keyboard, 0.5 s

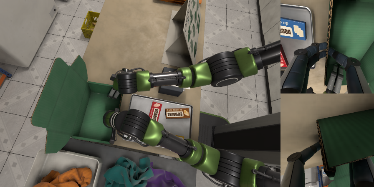R -104 706 262, -42 90 -12, -14 -19 -97, 17, tips 0 -18 143, 12 17 144, -12 16 145. L -69 667 114, -5 98 17, -98 -8 18, 0, tips 0 6 143, 12 -8 145, -12 -7 146. Base. Camera 727, 5 94 34, 100 -5 0

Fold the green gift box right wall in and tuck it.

R> d1 r4 w4 x17 index 0 3 2 middle 0 1 1
